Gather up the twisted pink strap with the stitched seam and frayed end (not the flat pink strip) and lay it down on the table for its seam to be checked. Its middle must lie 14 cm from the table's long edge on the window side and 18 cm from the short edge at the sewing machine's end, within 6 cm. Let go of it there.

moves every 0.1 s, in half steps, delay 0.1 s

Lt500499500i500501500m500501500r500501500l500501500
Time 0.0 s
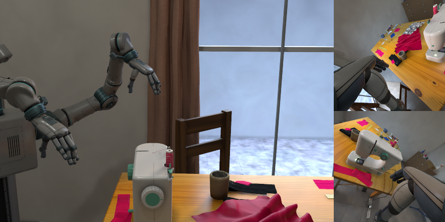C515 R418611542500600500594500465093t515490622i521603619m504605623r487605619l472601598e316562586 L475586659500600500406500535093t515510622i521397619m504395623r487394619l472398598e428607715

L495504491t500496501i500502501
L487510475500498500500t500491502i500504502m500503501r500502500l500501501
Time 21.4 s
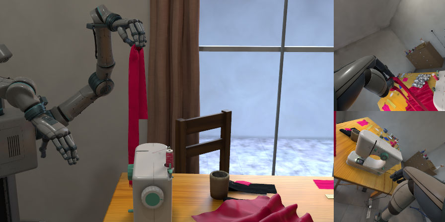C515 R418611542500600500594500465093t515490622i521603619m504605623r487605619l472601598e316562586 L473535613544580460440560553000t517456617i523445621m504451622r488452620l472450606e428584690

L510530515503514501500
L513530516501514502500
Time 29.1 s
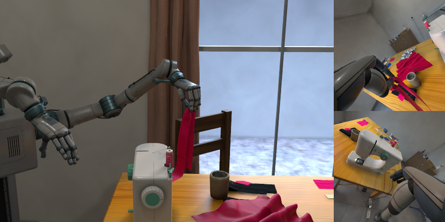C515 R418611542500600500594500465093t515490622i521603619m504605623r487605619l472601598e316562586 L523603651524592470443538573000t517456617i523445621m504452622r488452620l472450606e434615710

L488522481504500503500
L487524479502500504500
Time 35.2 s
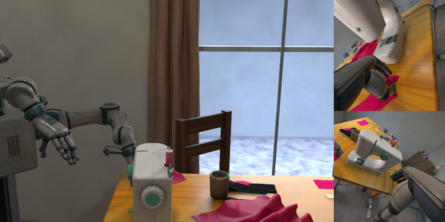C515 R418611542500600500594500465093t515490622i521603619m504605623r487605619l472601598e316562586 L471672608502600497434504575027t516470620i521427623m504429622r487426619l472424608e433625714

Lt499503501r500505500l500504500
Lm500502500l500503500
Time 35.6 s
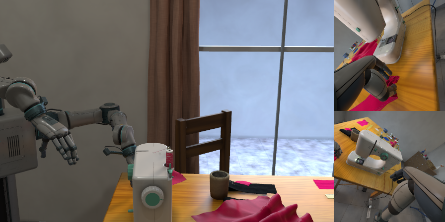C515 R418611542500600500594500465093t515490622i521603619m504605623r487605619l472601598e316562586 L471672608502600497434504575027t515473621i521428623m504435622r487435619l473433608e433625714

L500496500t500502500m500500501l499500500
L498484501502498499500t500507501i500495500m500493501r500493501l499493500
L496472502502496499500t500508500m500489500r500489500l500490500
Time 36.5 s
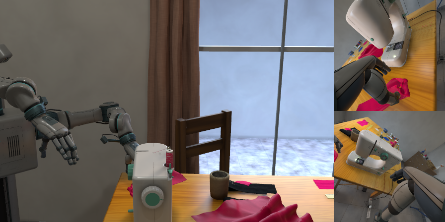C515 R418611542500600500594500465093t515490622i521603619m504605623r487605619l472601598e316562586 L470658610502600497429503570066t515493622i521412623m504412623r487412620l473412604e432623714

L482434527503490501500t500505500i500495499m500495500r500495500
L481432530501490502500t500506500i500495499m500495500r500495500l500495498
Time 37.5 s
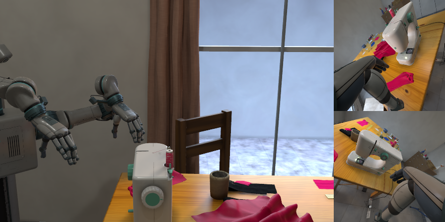C515 R418611542500600500594500465093t515490622i521603619m504605623r487605619l472601598e316562586 L459625626500600499418501558093t515508622i521399620m504398623r487397620l472400599e430620717

L493486508
hold
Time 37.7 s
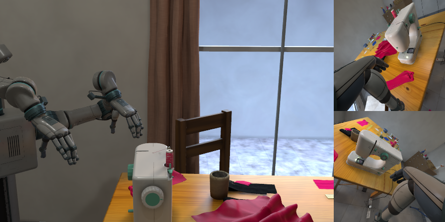C515 R418611542500600500594500465093t515490622i521603619m504605623r487605619l472601598e316562586 L457620629500600500417500556093t515510622i521397619m504395623r487395620l472398598e430619717

hold
hold
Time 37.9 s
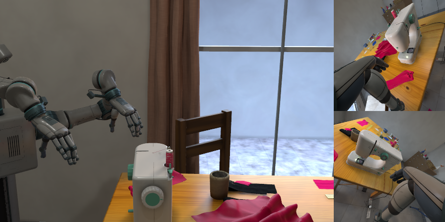C515 R418611542500600500594500465093t515490622i521603619m504605623r487605619l472601598e316562586 L457620629500600500417500556093t515510622i521397619m504395623r487395620l472398598e430619717

L500500500
hold
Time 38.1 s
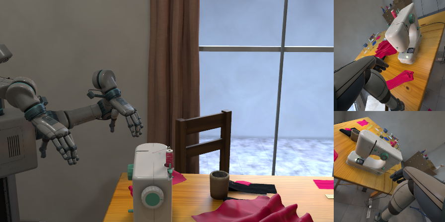C515 R418611542500600500594500465093t515490622i521603619m504605623r487605619l472601598e316562586 L457620629500600500417500556093t515510622i521397619m504395623r487395620l472398598e430619717

hold
hold
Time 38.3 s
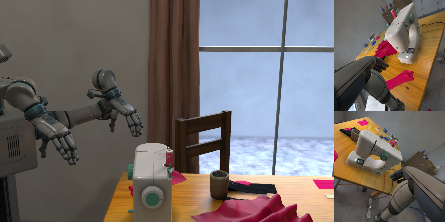C515 R418611542500600500594500465093t515490622i521603619m504605623r487605619l472601598e316562586 L457620629500600500417500556093t515510622i521397619m504395623r487395620l472398598e430619717

hold
hold
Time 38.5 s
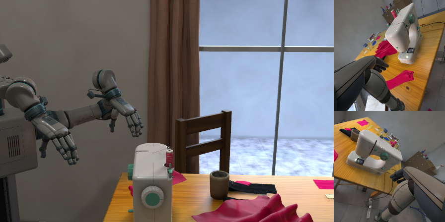C515 R418611542500600500594500465093t515490622i521603619m504605623r487605619l472601598e316562586 L457620629500600500417500556093t515510622i521397619m504395623r487395620l472398598e430619717

hold
hold
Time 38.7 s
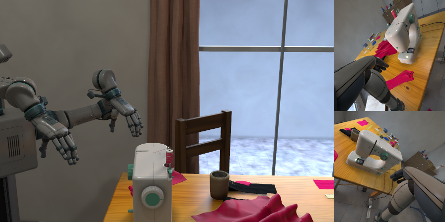C515 R418611542500600500594500465093t515490622i521603619m504605623r487605619l472601598e316562586 L457620629500600500417500556093t515510622i521397619m504395623r487395620l472398598e430619717

done
